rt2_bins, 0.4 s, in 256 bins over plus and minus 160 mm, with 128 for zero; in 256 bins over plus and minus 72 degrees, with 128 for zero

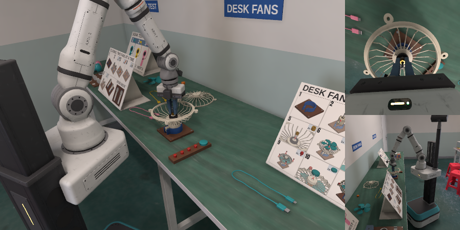R 406 -173 106, -1 1 -100, 10 -99 -1, 12. Base. Camera -437 -687 603, 75 46 -46, 47 -87 -11

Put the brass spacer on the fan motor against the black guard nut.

0 128 128 125 128 128 128 254 128 128 128
